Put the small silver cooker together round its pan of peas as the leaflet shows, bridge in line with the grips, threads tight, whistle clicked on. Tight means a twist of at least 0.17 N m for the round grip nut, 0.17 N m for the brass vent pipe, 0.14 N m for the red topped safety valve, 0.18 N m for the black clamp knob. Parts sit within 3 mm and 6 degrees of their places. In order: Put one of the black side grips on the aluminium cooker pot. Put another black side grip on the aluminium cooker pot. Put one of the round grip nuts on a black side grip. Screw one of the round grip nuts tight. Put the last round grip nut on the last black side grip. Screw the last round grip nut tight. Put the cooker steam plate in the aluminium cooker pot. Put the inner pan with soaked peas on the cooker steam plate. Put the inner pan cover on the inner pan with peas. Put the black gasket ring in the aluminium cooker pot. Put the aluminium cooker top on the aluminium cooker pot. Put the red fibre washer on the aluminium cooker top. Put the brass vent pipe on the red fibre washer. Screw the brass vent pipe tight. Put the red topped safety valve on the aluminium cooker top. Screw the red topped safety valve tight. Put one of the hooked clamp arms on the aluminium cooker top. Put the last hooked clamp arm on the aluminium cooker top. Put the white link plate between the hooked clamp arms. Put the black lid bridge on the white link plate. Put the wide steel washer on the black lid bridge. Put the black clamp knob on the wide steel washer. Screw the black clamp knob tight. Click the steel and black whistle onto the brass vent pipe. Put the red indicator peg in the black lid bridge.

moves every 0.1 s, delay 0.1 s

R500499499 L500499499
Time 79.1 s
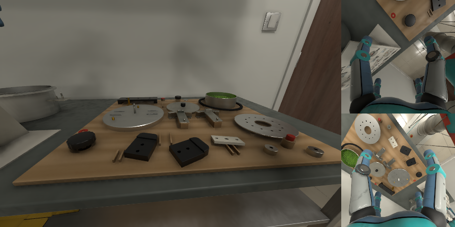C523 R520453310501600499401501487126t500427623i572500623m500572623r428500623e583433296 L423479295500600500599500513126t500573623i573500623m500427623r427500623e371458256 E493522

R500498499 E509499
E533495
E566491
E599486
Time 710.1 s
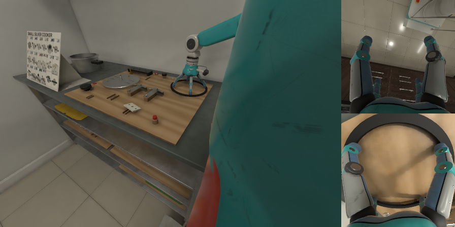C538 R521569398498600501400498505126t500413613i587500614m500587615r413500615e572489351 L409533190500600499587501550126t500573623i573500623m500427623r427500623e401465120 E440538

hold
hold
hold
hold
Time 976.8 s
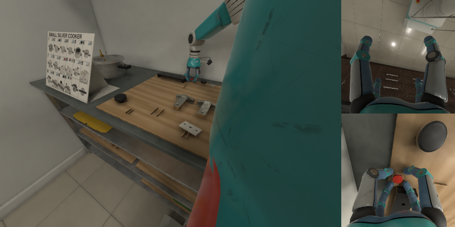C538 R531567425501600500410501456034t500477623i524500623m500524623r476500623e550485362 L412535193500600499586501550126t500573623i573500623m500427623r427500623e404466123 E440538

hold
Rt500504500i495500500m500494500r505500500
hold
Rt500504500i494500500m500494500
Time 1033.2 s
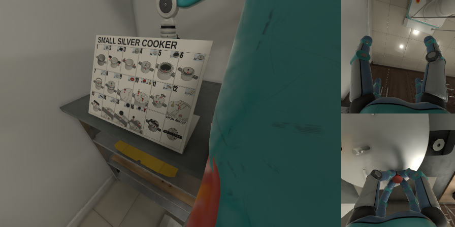C538 R499541378501600501527501404018t500483623i515500623m500515622r483500623e564463358 L413535192500600499587501550126t500573623i573500623m500427623r427500623e405466121 E440538

R500498499500518500500i475499484r525499485
R500498499500518500500
R500497499500518500500
R501498499500518500500
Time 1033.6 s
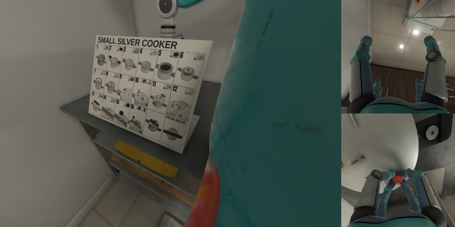C538 R498541378501600501500501400018t500484623i515500623m500515622r483500623e564463358 L413535192500600499587501550126t500573623i573500623m500427623r427500623e405466121 E440538

R501498499500518500500
R501498499500518500500
R500498499500518500500
R501497500500518500500
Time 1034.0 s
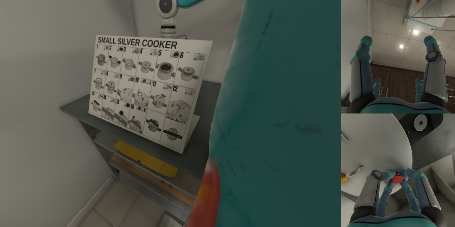C538 R498541378501600501472501404018t500484623i515500623m500515622r483500623e564463358 L413535192500600499587501550126t500573623i573500623m500427623r427500623e405466121 E440538

R501497500500518500500
R500498500500518500500
R500498500500517500500
R500497499500517501500
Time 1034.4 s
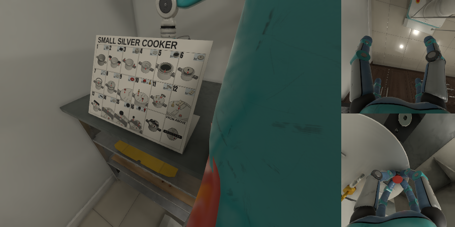C538 R498541378502600500448501415018t500484623i515500623m500515622r483500623e564463358 L413535192500600499587501550126t500573623i573500623m500427623r427500623e405466122 E440538

R500497499500518501500
R500498499500518500500
R500498500500518500500
R500498499500518500500
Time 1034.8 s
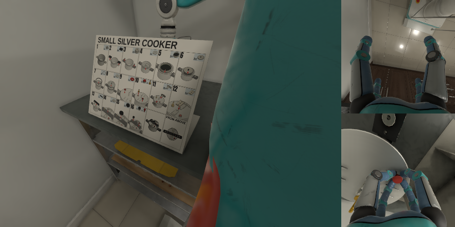C538 R498541378501600500427501432018t500484623i515500623m500515622r483500623e564463358 L413535192500600499587501550126t500573623i573500623m500427623r427500623e405466121 E440538

R500498499500518500500i475499484r525499485
R500498499500518500500i475499484r525499485
R501498499500518500500i475499484r525499485e499496500
R501498499500518500500i475499484r525499485
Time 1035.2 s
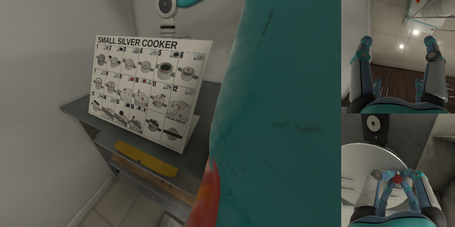C538 R498541378502600500411501454018t500484623i514500623m500515622r483500623e564463358 L413535192500600499587501550126t500573623i573500623m500427623r427500623e405466121 E440538

R501499499500518500500t500519489i475499484r525499485
R501499500500518501500i475499484r525499485
R501499500500518501500i475499484r525499485
R501499500500518500500i475499484r525498485
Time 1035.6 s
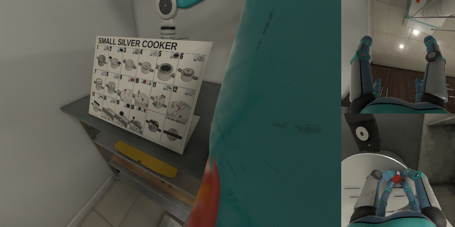C538 R498547381501600500402501479018t500484623i515500623m500515622r483500623e564468362 L415541194500600499586501551126t500573623i573500623m500427623r427500623e408472124 E440538

R501499500500517500500i475499484r525498485
R501498500500517500500i475498484r525498485
R501499500500518500500i475498484r525498485
R500499500500518500500i475498484r525498485
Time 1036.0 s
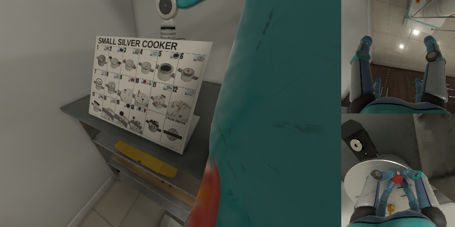C538 R498547381501600500400501506018t500484623i515500623m500515622r483500623e564469362 L415541194500600499586501550126t500573623i573500623m500427623r427500623e408472124 E440538

R500499500500518500500i475498484r525498485
R500499500500518500500i475498484r525498485
R500499499500518500500i475498484r525498485
R500499499500518501500i475498484r525498485
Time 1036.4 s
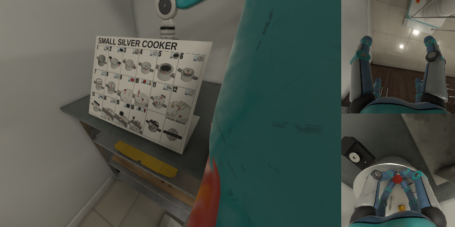C538 R498547382501600499405501532018t500484623i515500623m500515622r483500623e564469362 L415541194500600499586501550126t500573623i573500623m500427623r427500623e408472124 E440538

R500499499500518501500i475498484r525498485
R500498499500518500500i475498484r525498485
R500498500500518500500i475498484r525498485
R500498500500518500500i475498484r525498485
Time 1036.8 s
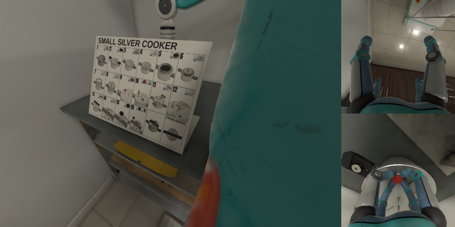C538 R498547382501600499418501557018t500484623i514500623m500515622r483500623e564469362 L415541194500600499586501551126t500573623i573500623m500427623r427500623e408472124 E440538

R500498500500518500500i475498484r525498485
R500498499500518500500i475498484r525498485
R500498499500518501500i475498484r525498485
R501498499500517501500i475498484r525498485
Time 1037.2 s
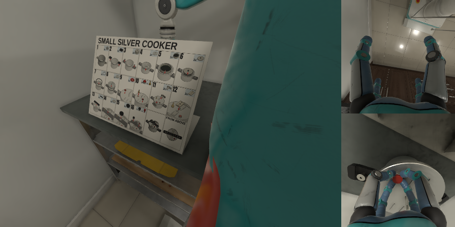C538 R498547382501600499436501577018t500484623i514500623m500515622r483500623e564469362 L415541194500600499586501551126t500573623i573500623m500427623r427500623e408472124 E440538

R500498499500517500500i475498484m499477486r525498485
R500498500500518500500i475498484r525498485
R500498500500518500500i475498484r525498485
R500498500500518500500i475498484m499477486r525498485e498497500
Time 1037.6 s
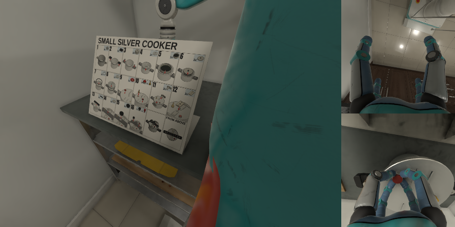C538 R498547382500600499459501591018t500484623i514500623m500515622r483500623e564469362 L415541194500600499586501550126t500573623i573500623m500427623r427500623e408472124 E440538

R500498500500518500500i475498484m499477486r525498485
R500498500501518500500i475498484m499477486r525498485
R500498500501518500500i475498484m499477486r525498485
R500498500500518501500i475498484m499477486r525498485
